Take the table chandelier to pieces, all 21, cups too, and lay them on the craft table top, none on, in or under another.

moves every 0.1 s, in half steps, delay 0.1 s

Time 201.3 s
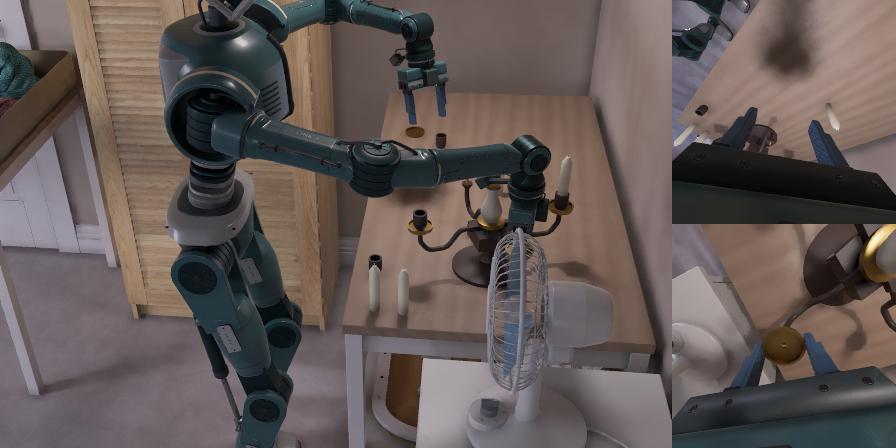C533 R582744597500600498528502596054e510682576 L546727714512597478589500546072e488677780

hold
R500490500
R500480500
R498470501
R492464502
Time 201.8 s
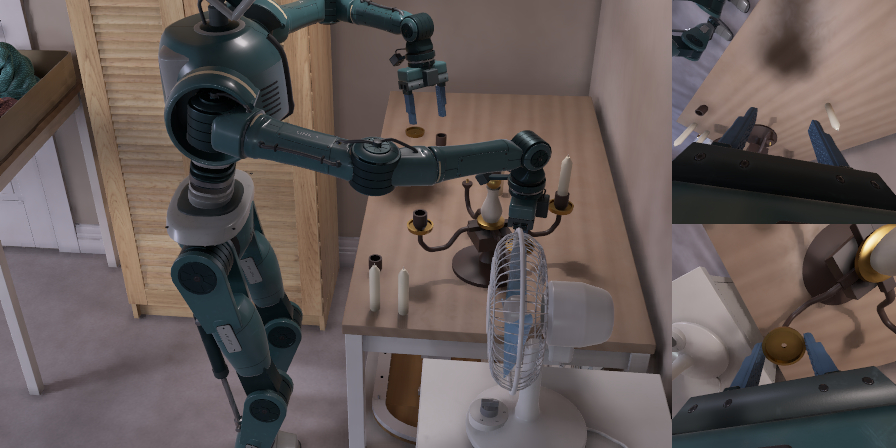C533 R582741597500600498528502596054e510680575 L546727714512597478589500546072e488677780

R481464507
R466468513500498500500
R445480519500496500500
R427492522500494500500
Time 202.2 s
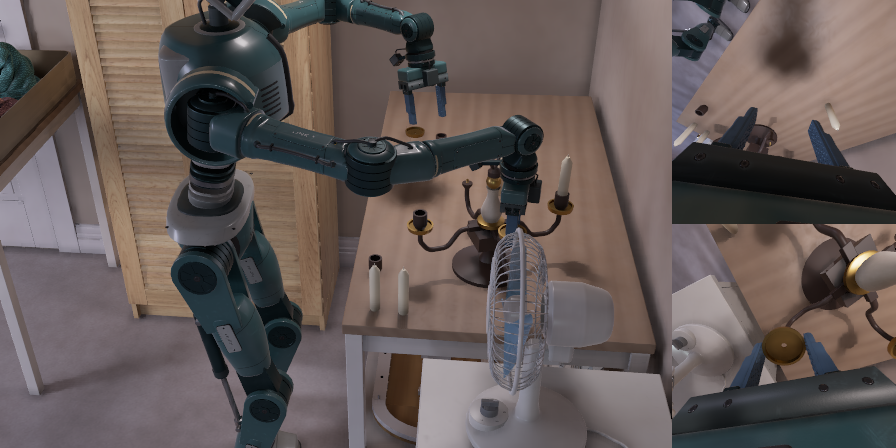C533 R577734599500600498527502596054e509678570 L546727714512597478589500546072e488677780

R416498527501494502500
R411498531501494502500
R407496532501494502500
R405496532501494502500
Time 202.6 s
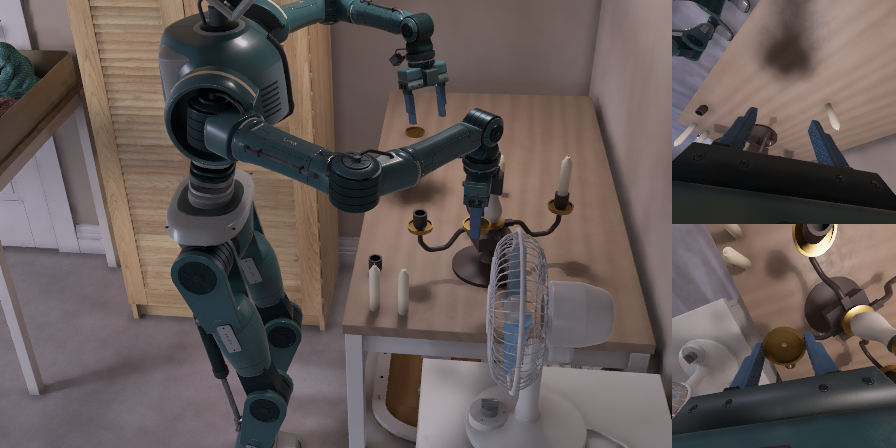C533 R559733605501600498522502597055e502678558 L546727714512597478589500546072e488677780

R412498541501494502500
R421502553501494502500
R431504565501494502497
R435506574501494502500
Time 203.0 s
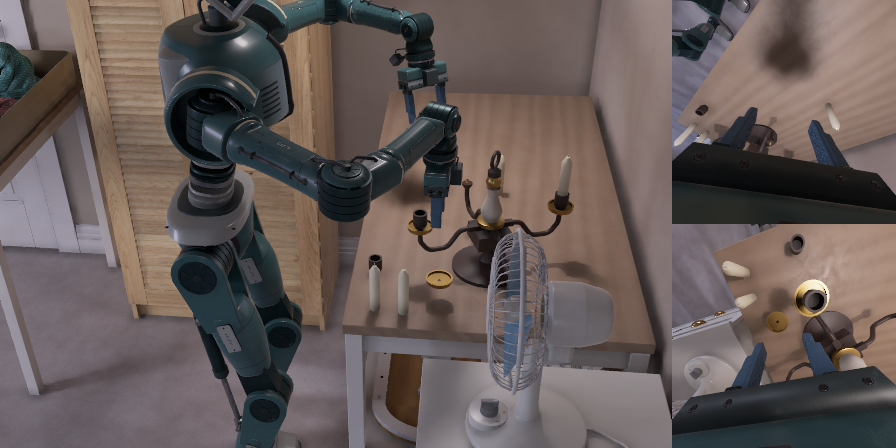C533 R541733615501600498518502598051e498679552 L546727714512597478589500546072e488677780

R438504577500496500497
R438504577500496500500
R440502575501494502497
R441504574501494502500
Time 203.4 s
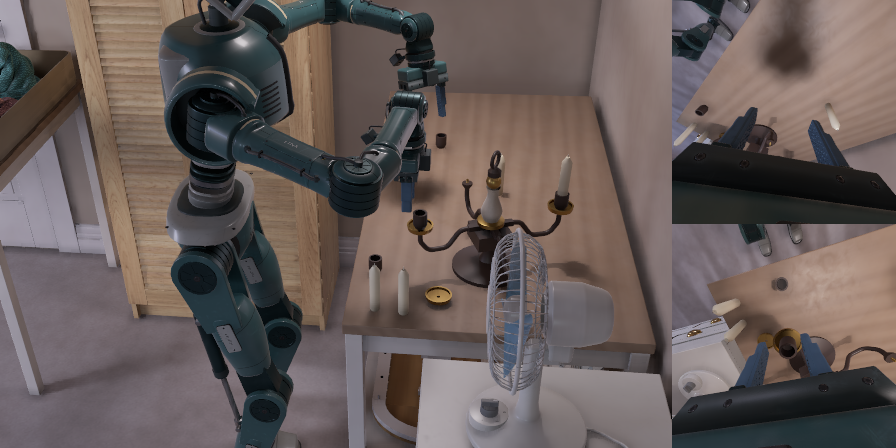C533 R527734631501600498515502599043e502681559 L546727714512597478589500546072e488677780

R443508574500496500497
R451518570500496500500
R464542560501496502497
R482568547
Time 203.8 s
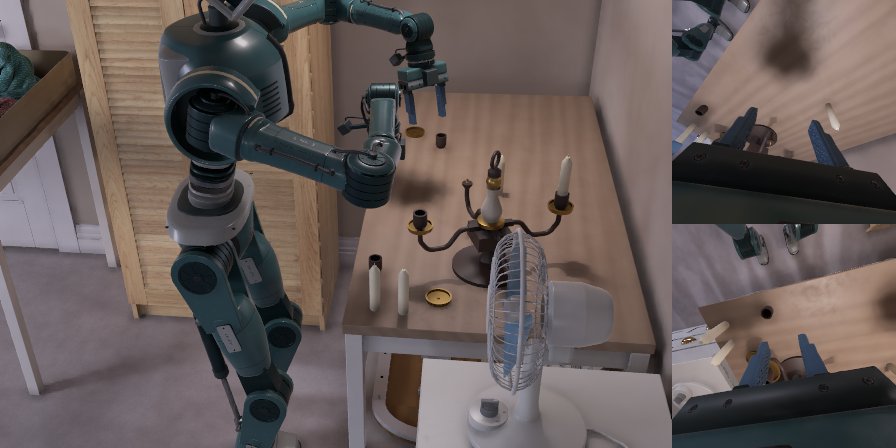C533 R516737646501600498511502599037e508684570 L546727714512597478589500546072e488677780

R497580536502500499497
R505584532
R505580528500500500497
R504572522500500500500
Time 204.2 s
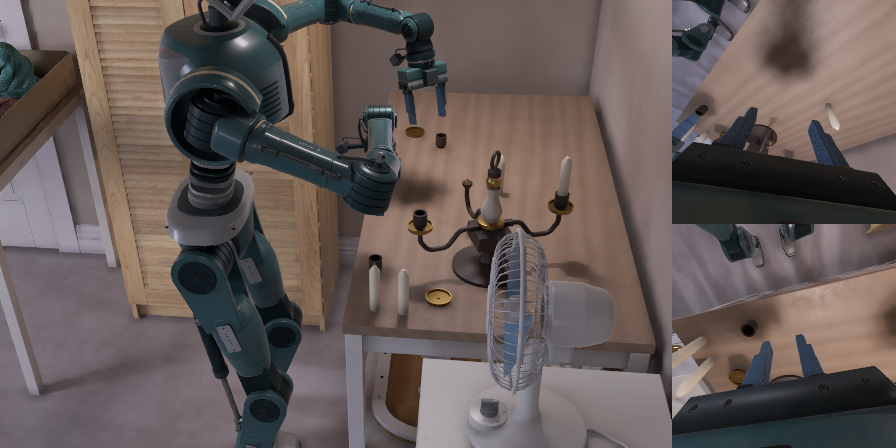C533 R516756654500600498511502599031e509694580 L546727714512597478589500546072e488677780

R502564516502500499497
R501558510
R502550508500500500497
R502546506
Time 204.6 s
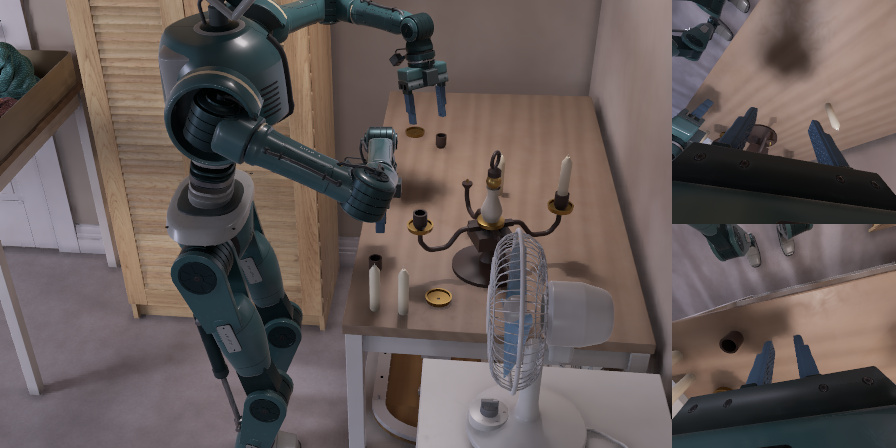C533 R516768657500600498511502599025e507700583 L546727714512597478589500546072e488677780

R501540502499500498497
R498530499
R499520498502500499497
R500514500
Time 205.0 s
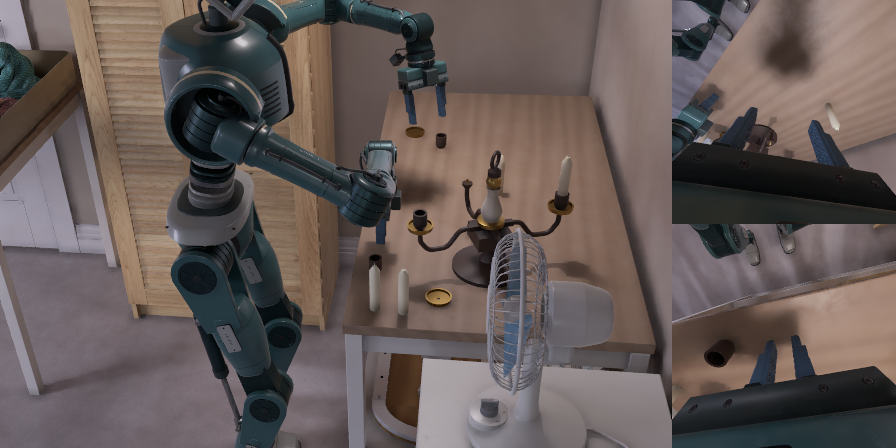C533 R516775657500600498511502599019e506703585 L546727714512597478589500546072e488677780

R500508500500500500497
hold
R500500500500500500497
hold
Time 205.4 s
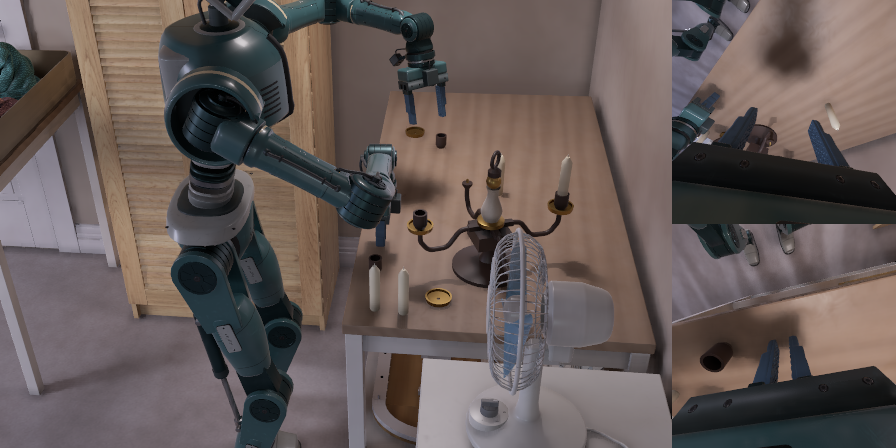C533 R516777657500600498511502599013e506704585 L546727714512597478589500546072e488677780

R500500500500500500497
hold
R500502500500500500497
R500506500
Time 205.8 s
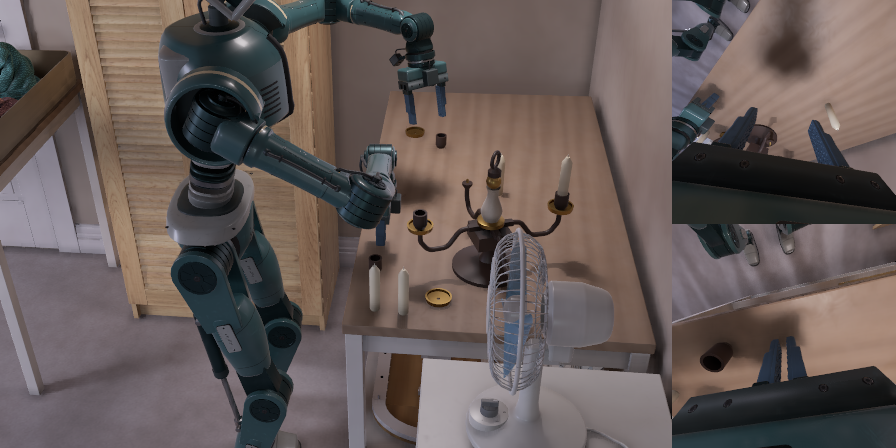C533 R516777657500600498511502599003e506704584 L546727714512597478589500546072e488677780

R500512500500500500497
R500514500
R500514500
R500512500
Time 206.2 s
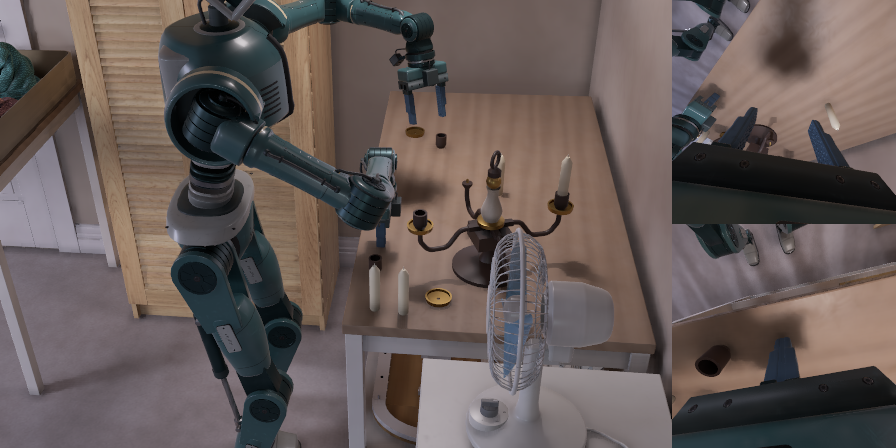C533 R516779657500600498511502599000e505705585 L546727714512597478589500546072e488677780

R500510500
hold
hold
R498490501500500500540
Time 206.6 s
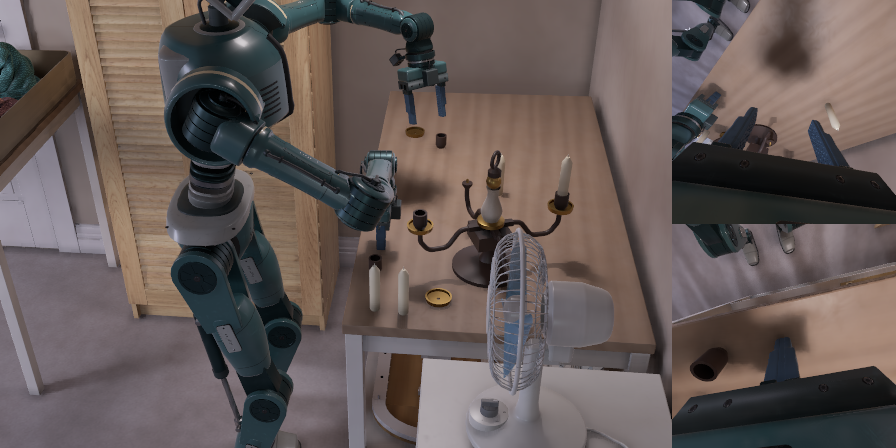C533 R516780657500600498511502599000e505706585 L546727714512597478589500546072e488677780

R498478499500500500540
R499464498500500500540
R499454498500500500540
R502442499500500500540
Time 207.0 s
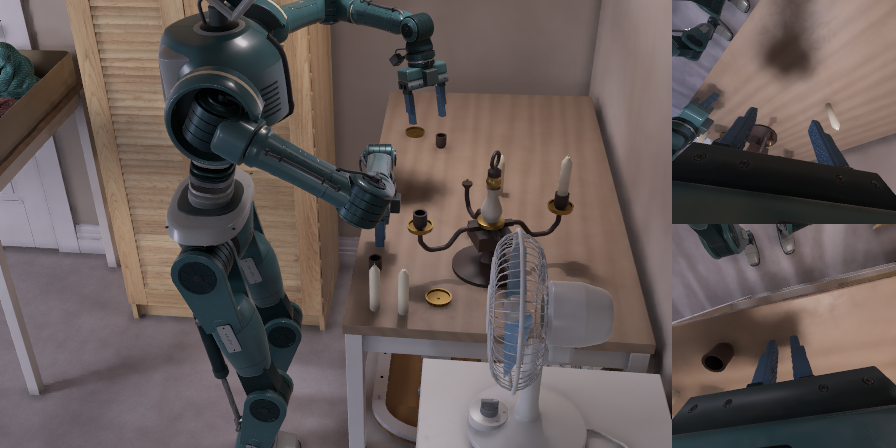C533 R516775657500600498511502599023e506704584 L546727714512597478589500546072e488677780

R502432499500500500533
R502420499
R502412499
R500408500
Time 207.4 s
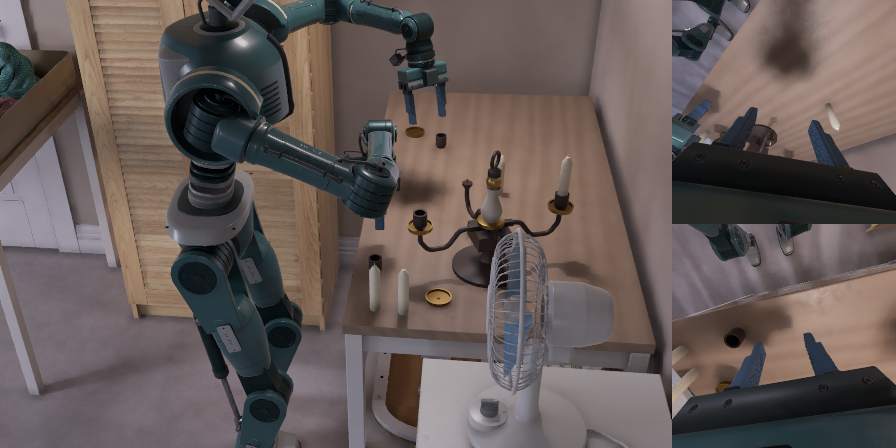C533 R516757657501600499511501599060e509695582 L546727714512597478589500546072e488677780

R498406499
R495410489
R494418479500498500500
R488436462500494500500
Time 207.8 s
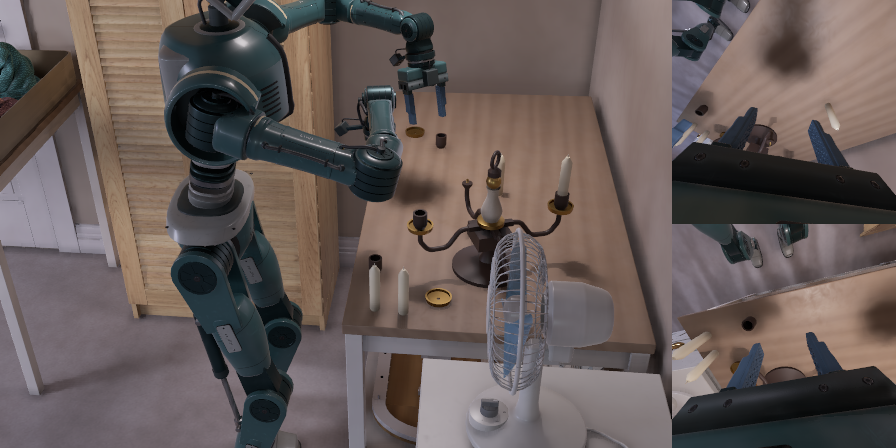C533 R515740655501600499511501599060e511687580 L546727714512597478589500546072e488677780

R481450447499492498500
R477462430499490498500
R472470421499488498500
R470476415499488498500
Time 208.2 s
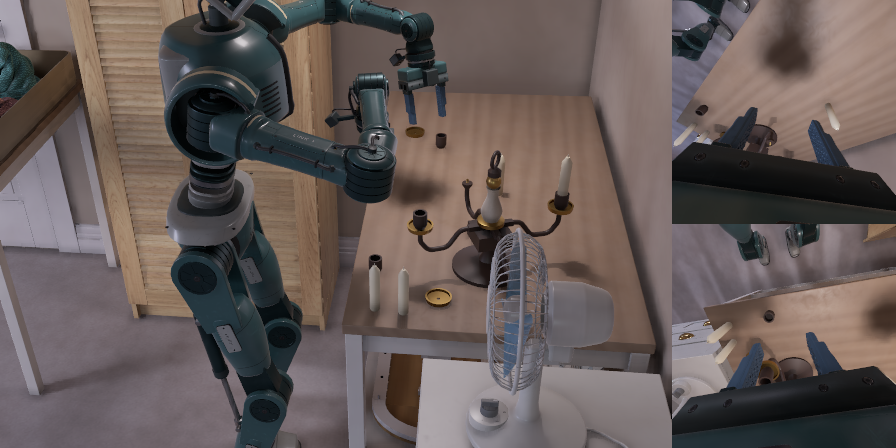C533 R511729643503600499504501600060e508681569 L546727714512597478589500546072e488677780

R469480409499488498500
R471480410499486498500
R474480412499486498500
R476478411499488496500
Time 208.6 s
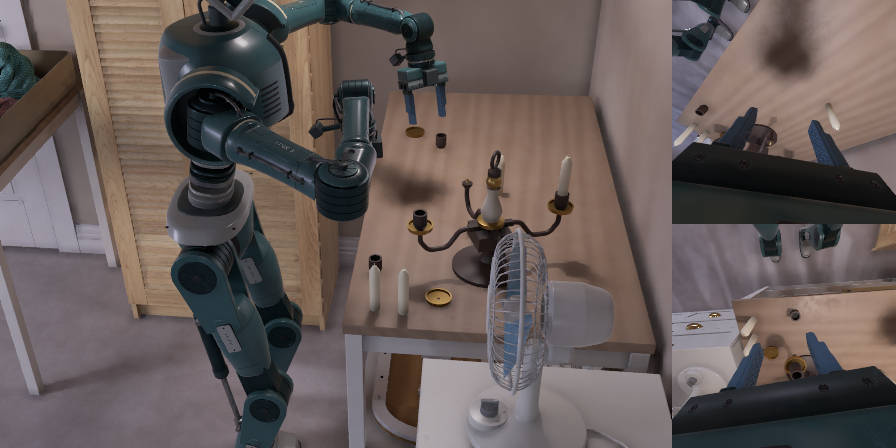C533 R504724622505600500493501600060e493677547 L546727714512597478589500546072e488677780

R476476411499488496500
R473478416498488499500
R474482422498490499500
R484486440500492500500
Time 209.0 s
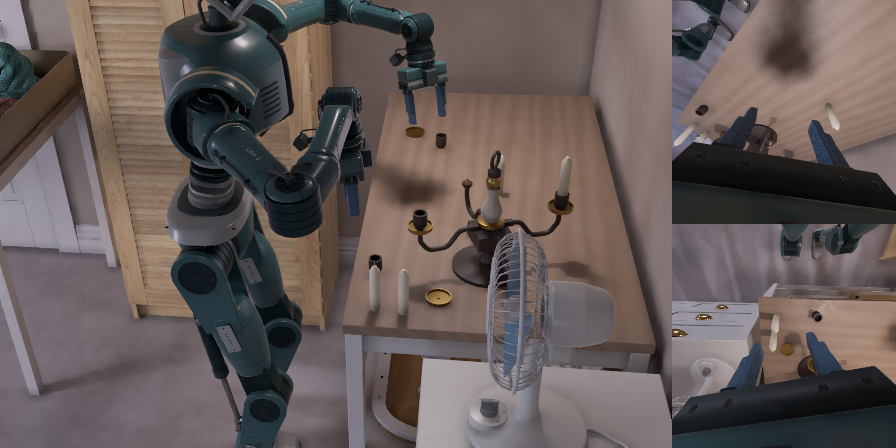C533 R499720604508600500485501599060e473673532 L546727714512597478589500546072e488677780

R493492469
hold
R502502501498500501500
hold
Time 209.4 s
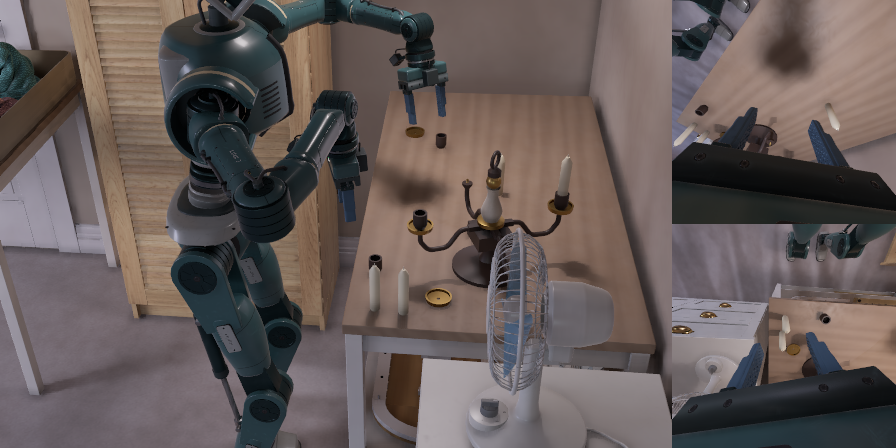C533 R498719600507600500483501598060e467673529 L546727714512597478589500546072e488677780

R500500500
L500500500500500500497
R499500498 L499500498502502499500
L500500494502506499497
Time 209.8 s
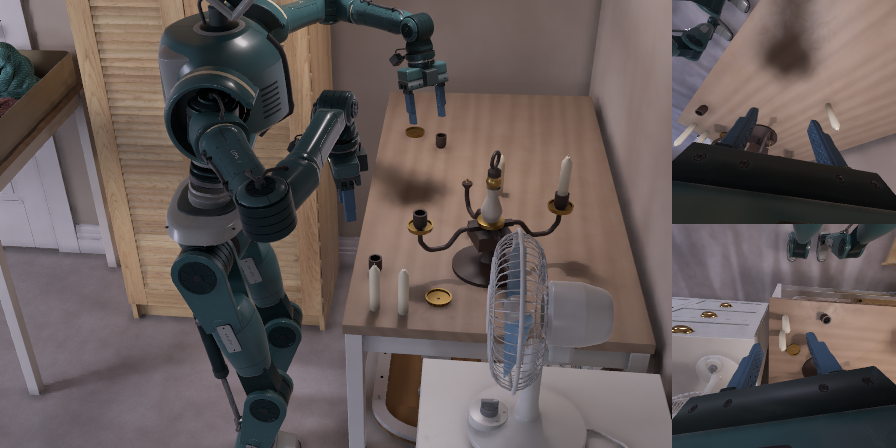C533 R498719600507600500483502599060e467673529 L546727714512597478589499546069e488677780

R499500496 L499500490502510499500
R501500496 L499500490500510500497
R500500494 L497500488502512499500
R500500494 L496498485502516499497
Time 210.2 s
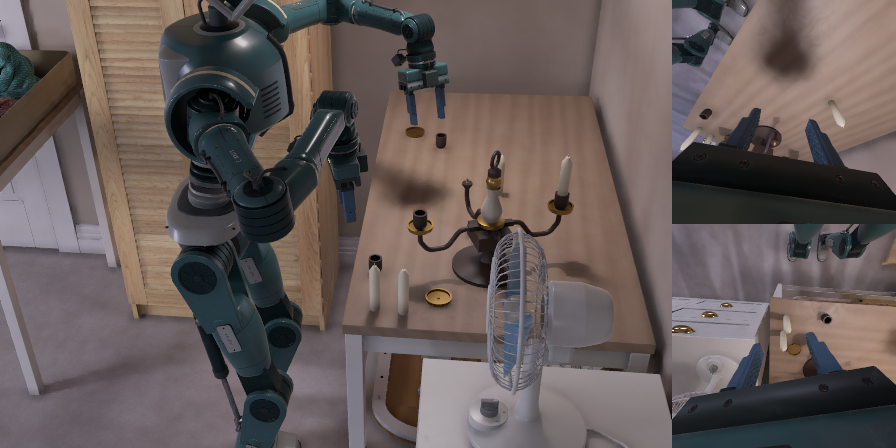C533 R498719599507600500483502599060e466673529 L546727712511597478592499539063e490677779

R500500492 L495498483502518499500
R502500491 L497500480502520499497
R501500489 L496500478504522499500
R501500489500498500500 L494500479504524499497
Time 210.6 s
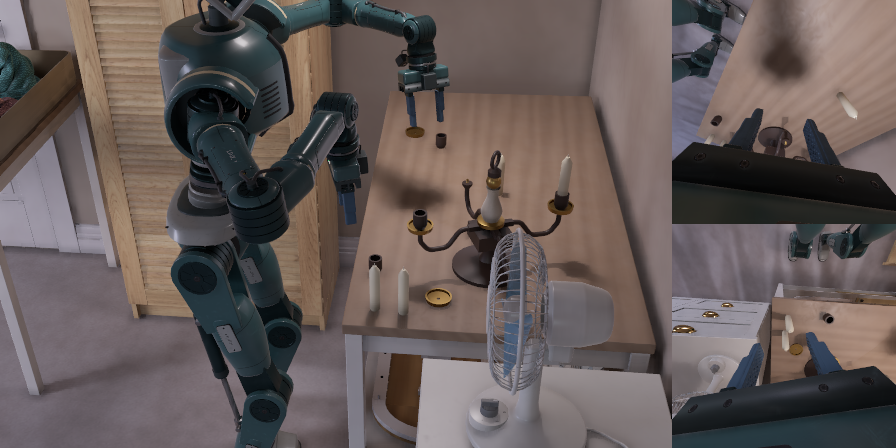C533 R498719597507600500483502599060e464672528 L545727708508597479597497524057e493678777

R501500489 L496500478504528501500
R503500489 L498500476504530501497
R502500485 L497498474506532498500
R502500485 L495498472506532498497
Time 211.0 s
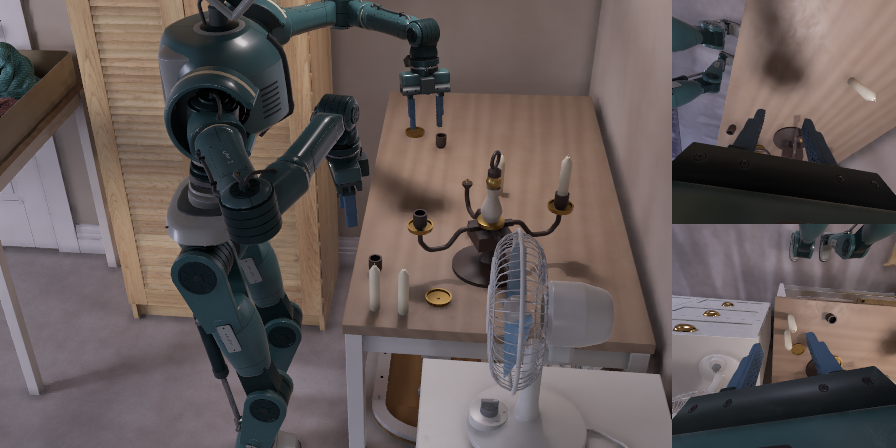C533 R498719594507600500482502598060e461672527 L544727703504598481600497503051e497678773

R502500483 L494498471504534499500
R502500483499498498500 L494498471504536499500
R502498483 L496498470506536498500
R500498484 L495498468506536500500e528492472
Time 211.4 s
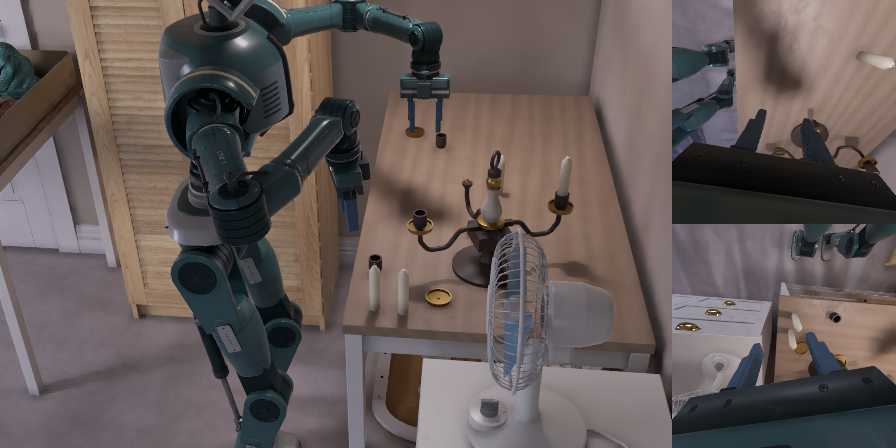C533 R499719591508600500481502598060e458672526 L543727697500599484598496480048e501679769

R502500483 L495498468506534500500
R502502483 L493498469506534498500
R502500485 L495498468504534499500
R502500485 L495500468504536501500
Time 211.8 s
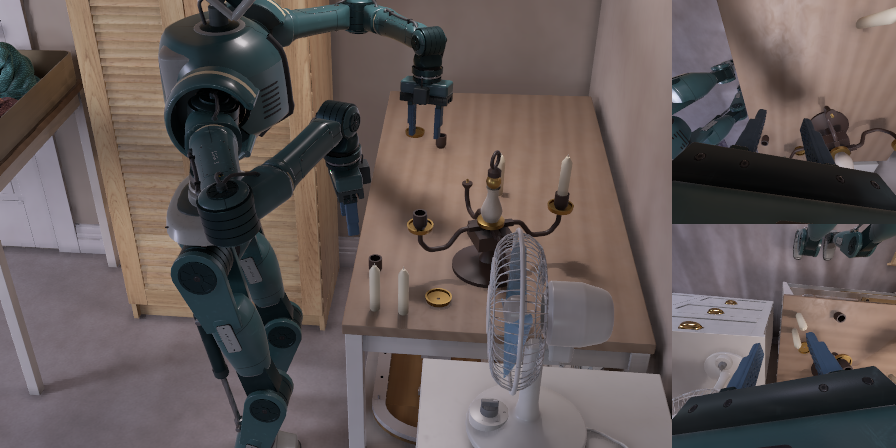C533 R499719587508600500481502598060e453671525 L542726690497599489588497453048e508678761

R502500483500498500500 L495500468506536500500
R502500483 L495500468506536498500
R502500483 L497500466503536497500
R502500485 L496502464501536498500
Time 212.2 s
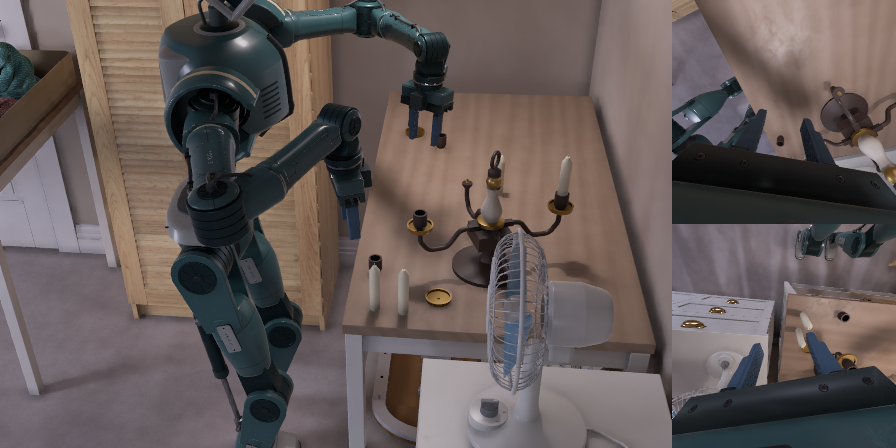C533 R499718584508600500480502598060e449671524 L541726683495600494572499431048e513677754

R502500485 L494504464499536498500
R502498485 L494506464499536498500
R502498483 L496506464499536498500
R502500483500498500500 L496506464499536498500
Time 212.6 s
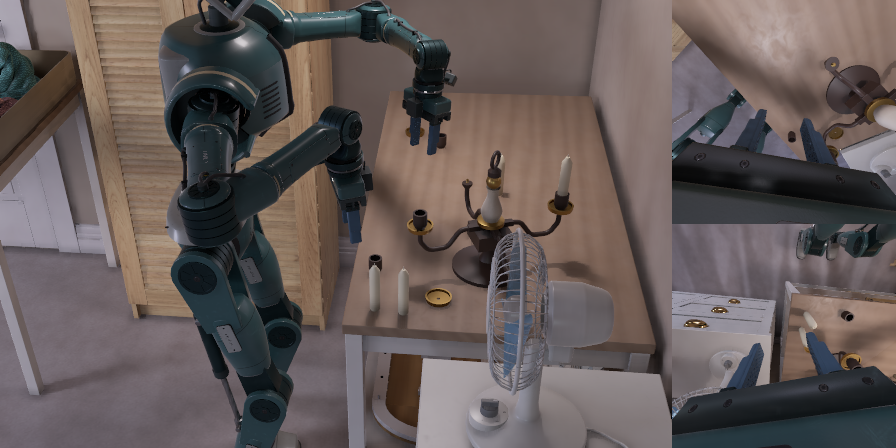C533 R500718581508600500480502598060e447671524 L540727676495600495554498416048e515678749

R502500483 L494506464499536498500e514496467
R502500485 L495506466499532498500
L498502478499520498500
hold
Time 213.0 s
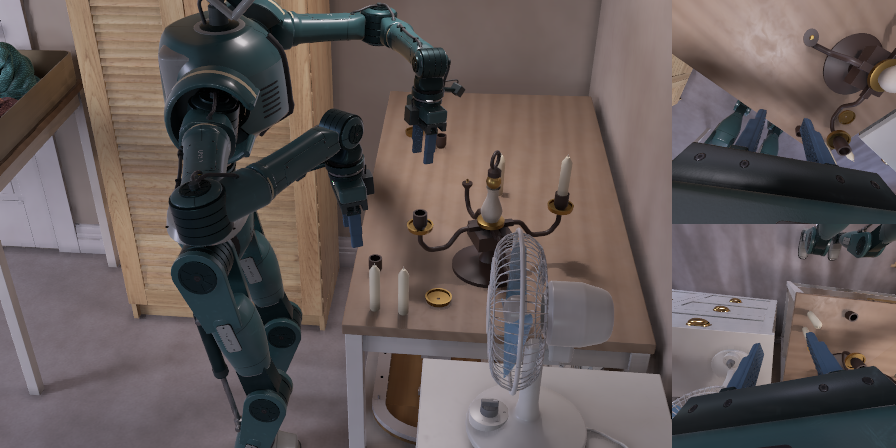C533 R500718577508600500479502598060e443670524 L539728669495600496531498405048e519678741

R500498500 L500500500
L500500500500500500500
R499500498 L499500498500502500500
R500500494 L498502486500514500500
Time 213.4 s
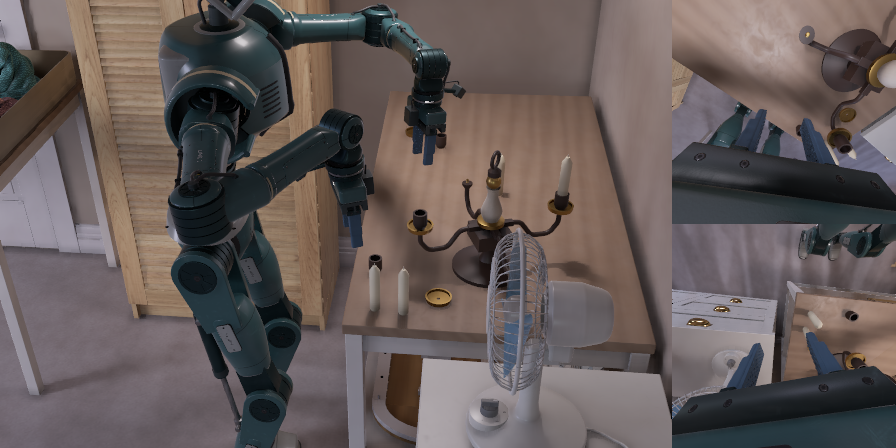C533 R500718577508600500479502598060e443670524 L539728669495600496530498405048e519678741

R501500487 L495506472499528498500
R502500485499498498500 L494506464499536498500
R502500483 L498504461499536498500
R502498485 L498504463499536498500
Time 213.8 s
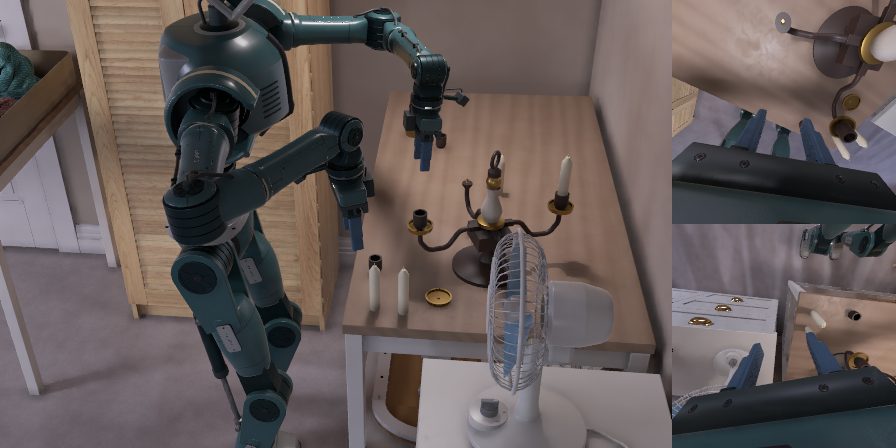C533 R500718574509600500478502598060e440669524 L539729662495600497507497400048e521678735

R502498485 L496504464499536498500
R502500485 L496504464499536498500
R502502485 L496504464499536498500
R502500485 L496504464499536498500
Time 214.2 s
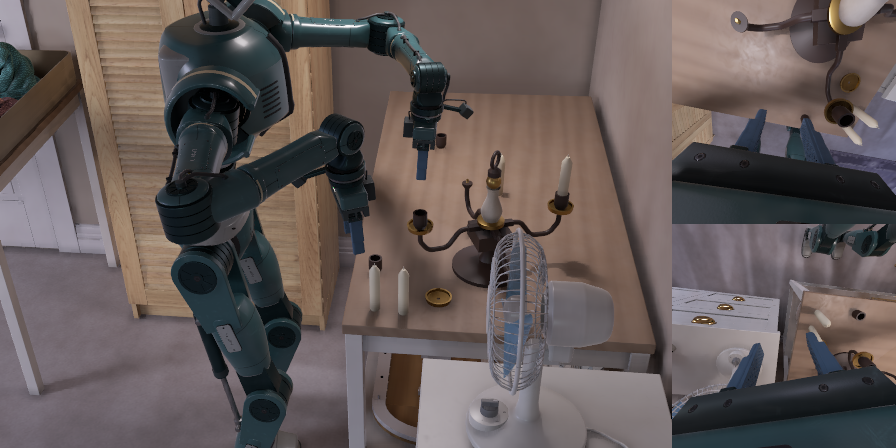C533 R501718571509600500478502598060e439669524 L538730655496600498483497401048e522678729

R502500483500498500500 L496504464499536496500
R502500483 L499504465499534496500
R500500485 L497504466499532498500
R500500485 L497504466499532498500e503492466
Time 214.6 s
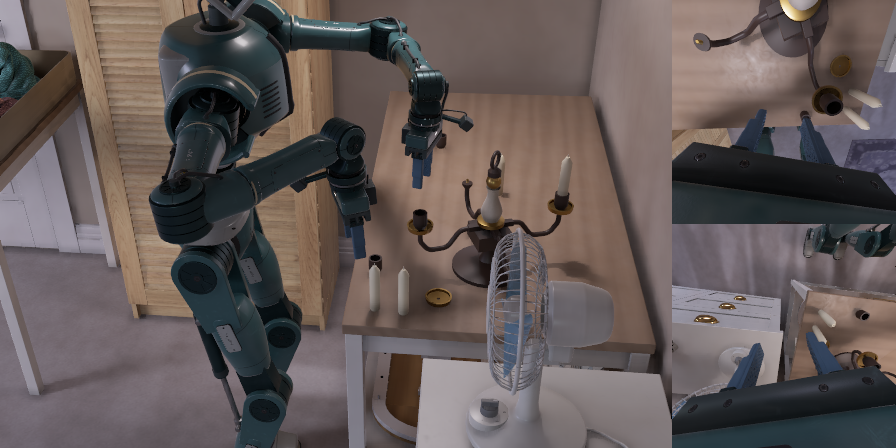C533 R501718568509600500477502597060e436669524 L538731647497600498458497409048e523679721

R502500485 L497504468499530498500
R503498487 L498504469499528498500
R503498489 L496502472499526498500
R501500489 L496504472499526498500
